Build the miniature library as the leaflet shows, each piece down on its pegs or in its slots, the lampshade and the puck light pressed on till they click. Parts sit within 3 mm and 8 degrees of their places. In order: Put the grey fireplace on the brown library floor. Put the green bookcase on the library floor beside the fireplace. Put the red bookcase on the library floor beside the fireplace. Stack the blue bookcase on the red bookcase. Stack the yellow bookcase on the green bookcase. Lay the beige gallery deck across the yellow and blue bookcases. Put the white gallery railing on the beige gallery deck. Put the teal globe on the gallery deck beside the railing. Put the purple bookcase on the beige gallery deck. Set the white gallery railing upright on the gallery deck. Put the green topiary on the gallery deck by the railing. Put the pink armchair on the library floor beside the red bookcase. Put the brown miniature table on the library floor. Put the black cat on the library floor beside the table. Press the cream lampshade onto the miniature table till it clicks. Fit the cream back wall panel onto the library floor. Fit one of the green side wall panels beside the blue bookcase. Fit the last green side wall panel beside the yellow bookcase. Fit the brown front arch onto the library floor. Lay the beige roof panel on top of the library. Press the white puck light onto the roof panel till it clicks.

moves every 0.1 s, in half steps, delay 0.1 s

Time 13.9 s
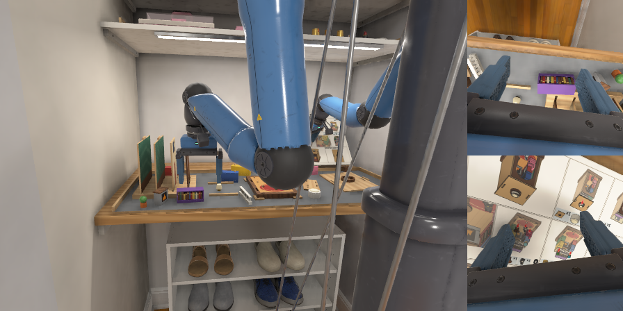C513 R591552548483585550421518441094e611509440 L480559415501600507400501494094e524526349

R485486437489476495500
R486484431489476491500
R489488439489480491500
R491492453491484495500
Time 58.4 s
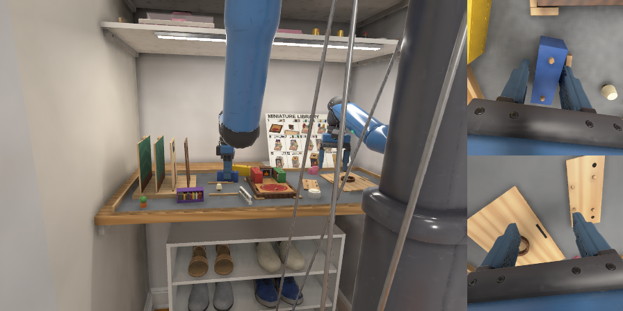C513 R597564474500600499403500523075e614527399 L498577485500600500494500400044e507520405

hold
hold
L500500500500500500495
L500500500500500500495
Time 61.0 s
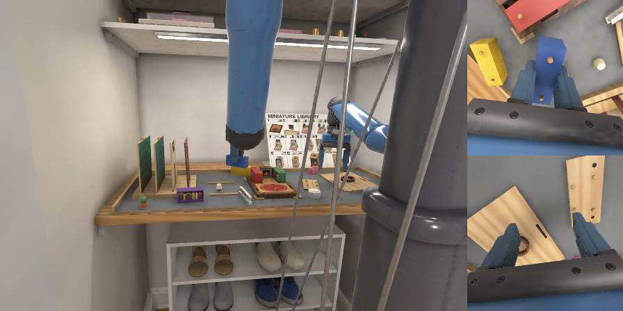C513 R597563474500600499403500523075e614527399 L507560481500600499445499416029e509521404

L517496492500532500500
L517496492500532500500
L517494492500532500500
L519496492500532500500
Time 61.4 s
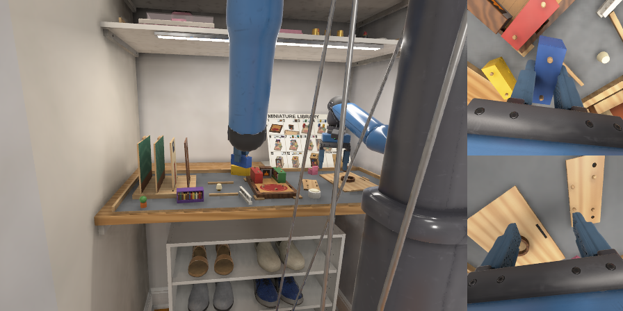C513 R597564474500600499403500523075e614527399 L511559479500600499426499433029e511521403

L519496492500532500500
L517494492500532500500
L517494494500532500500
L517496494500532500500
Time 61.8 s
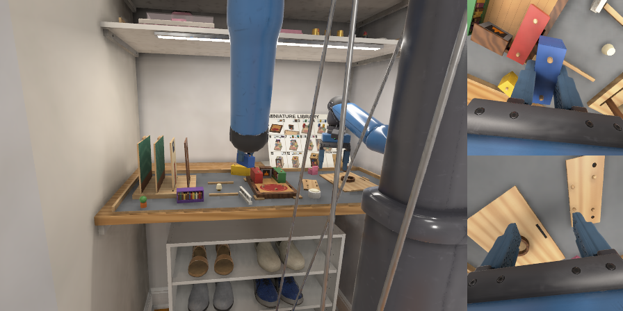C513 R597564474500600499403500523075e614527399 L515558478499600500411499454029e512522401

L517496492500532500500
L519494492500534500500
L521494494500532500500
L524502495498522500500
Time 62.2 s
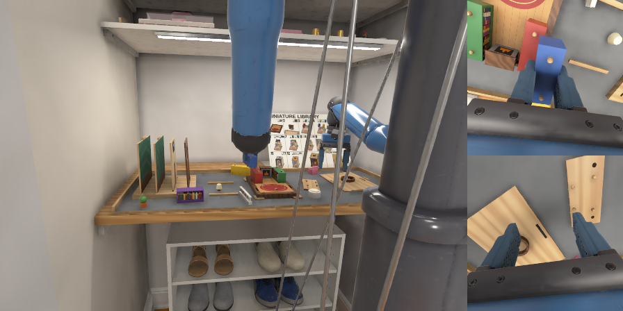C513 R597564474500600499403500523075e614527399 L519557476499600500402499478029e513522400

L528510497498512500500
L526512499500506500500
L520510498
L510506499
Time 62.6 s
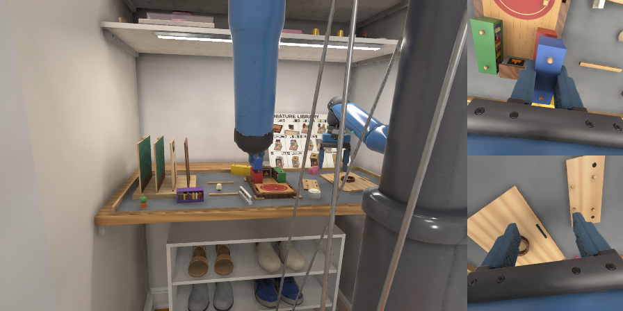C513 R597564474500600499403500523075e614527399 L525559476499600499401499487029e515522400

hold
hold
hold
hold
L500500500
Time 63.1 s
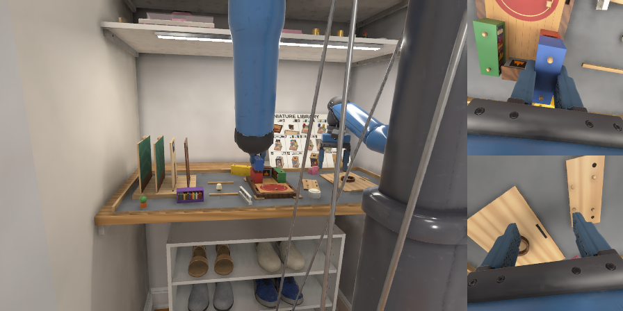C513 R597564474500600499403500523075e614527399 L526560476499600499401499486029e515523400

L500502500500500498500
L500502500
L500502500
hold
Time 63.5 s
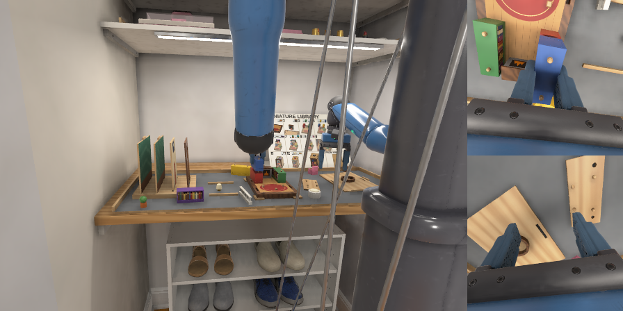C513 R597564474500600499403500523075e614527399 L526561476500600499401500486029e515523400

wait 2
L502500500
L500502500
L500504500
L500504500
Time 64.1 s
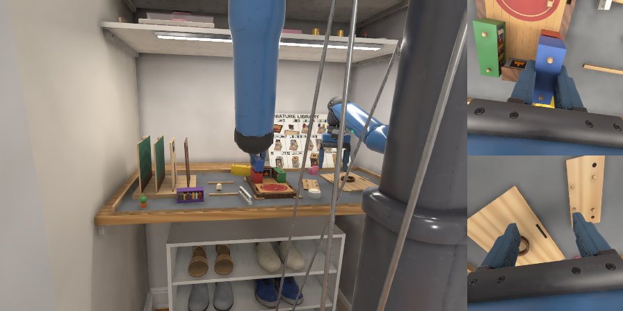C513 R597564474500600499403500523075e614527399 L526561476500600499401500487029e515523400

L500504500
L500504500
L500504500
L500504500
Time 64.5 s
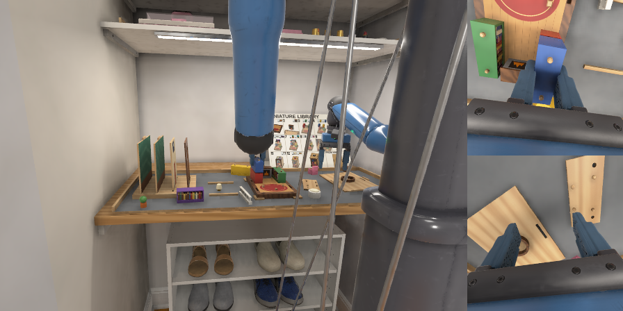C513 R597563474500600499403500523075e614527399 L526562476500600499401500486029e515523400

L500504500
L500504500
L502504500
hold
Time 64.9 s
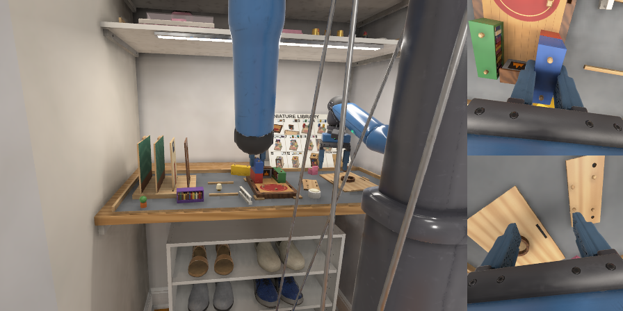C513 R597563474500600499403500523075e614527399 L526563476500600499401500487029e515523399

hold
L500504498
hold
hold
L500500500
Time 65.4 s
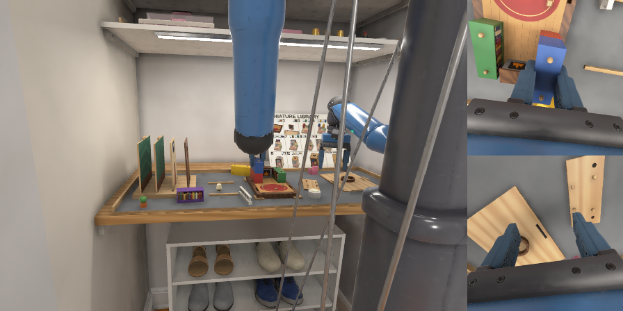C513 R597564474500600499403500523075e614527399 L526563476500600499401500486029e515523399

hold
hold
hold
L500500500500500500515
L500500500500500500513
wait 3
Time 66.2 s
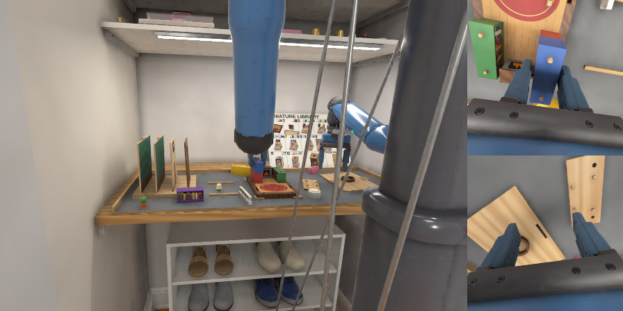C513 R597563474500600499403500523075e614527399 L526563476500600499401500487044e515523399

hold
hold
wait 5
L500496500
L500486500
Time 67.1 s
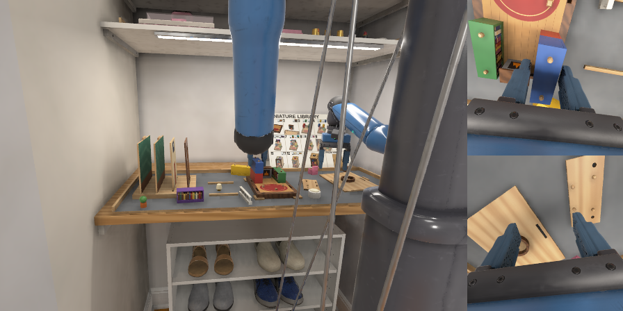C513 R597564474500600499403500523075e614527399 L526563476500600499401500486042e515523399

L498474500
L496464504
L495464509502506500500
L495476513502520500500
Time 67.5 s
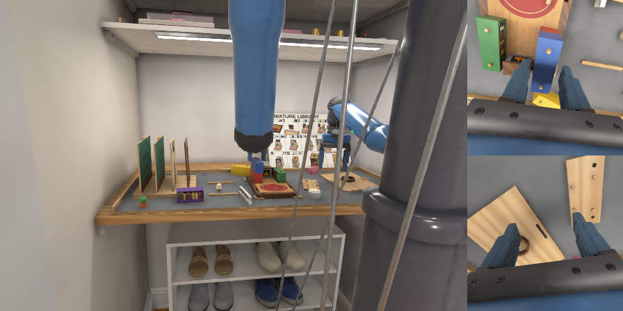C513 R597563474500600499403500523075e614527399 L525557477500600500401500487042e515522401

L493490513500528500500
L494496515498532500500
L494500517500532500500
L492502515500532500500
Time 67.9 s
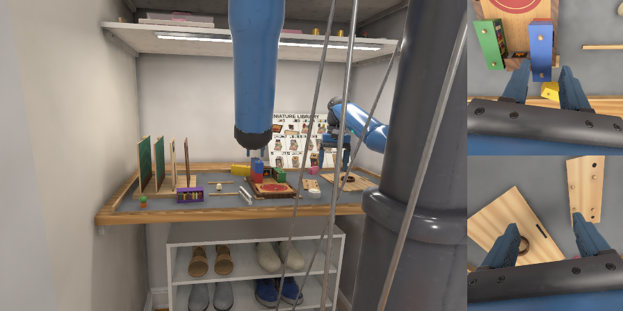C513 R597563474500600499403500523075e614527399 L524554480500600500400500509042e515521404

L492500515500532500500
L494500517500532500500
L494502517500532500500
L492502517500532500500
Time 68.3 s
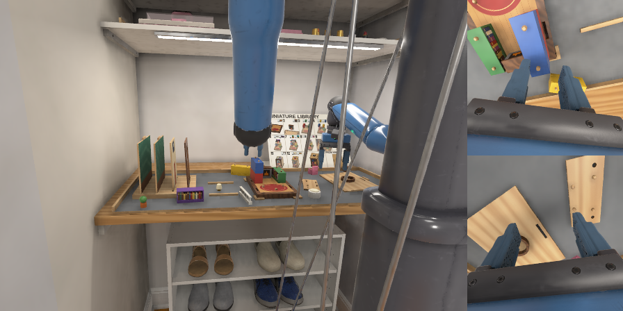C513 R597563474500600499403500523075e614527399 L522555484500600499406500533042e515519407

L492502517502532500500
L494502515500532500500
L494502515500530500500
L492502517500530500500
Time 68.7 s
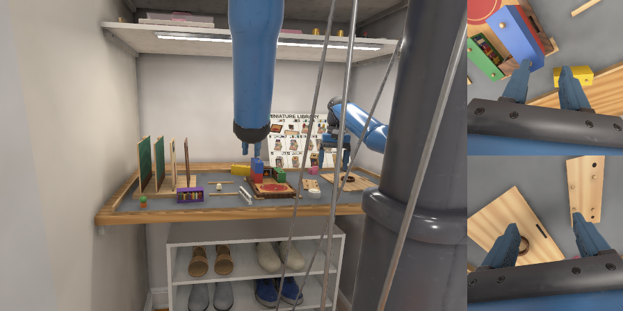C513 R597564474500600499403500523075e614527399 L520556488500600499419501558042e514517411

L492502517500532500500
L492502515502532500500
L492502515502532500500
L494502517500532500500
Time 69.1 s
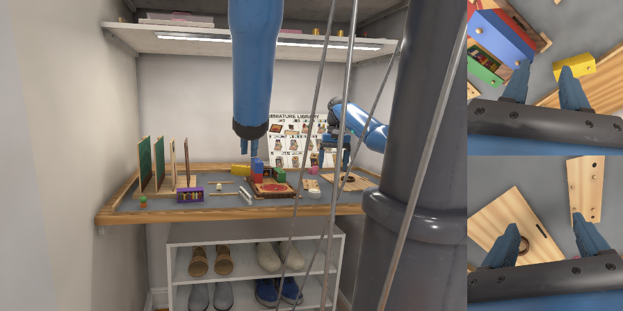C513 R597564474500600499403500523075e614527399 L518556491500600500436500576042e513516414

L494502517500532500500
L492504515500532500500
L492502517500530500500
L494500517502530500500
